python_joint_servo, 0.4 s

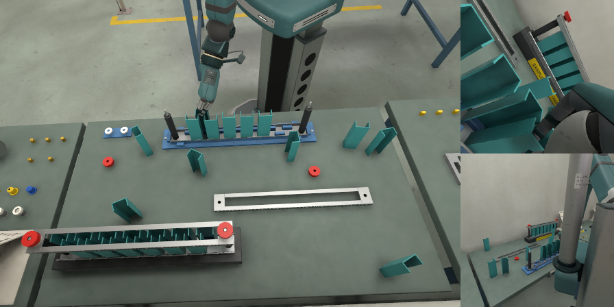R joints -28 34 137 -36 -30, 465 209 127, 32 -17 -93, 62 78 7, 5, tips 15 32 125, 15 59 127, 6 44 66. Torso joints 736. Base. Camera 676 716 773, -26 -43 -86, -82 57 -4
arm.servo_j([-0.484, 0.586, 2.390, -0.633, -0.524])
arm.gripper.move(0.005)
arm.move_thumb(0.015, 0.032, 0.125)
arm.move_index(0.015, 0.059, 0.127)
arm.move_middle(0.006, 0.044, 0.066)
torso.move(0.736)
base.move(0.000, 0.000, 0.000)

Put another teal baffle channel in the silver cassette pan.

arm.servo_j([-0.484, 0.541, 2.402, -0.600, -0.524])
arm.gripper.move(0.007)
arm.move_thumb(0.015, 0.031, 0.124)
arm.move_index(0.015, 0.063, 0.125)
arm.move_middle(0.006, 0.043, 0.074)
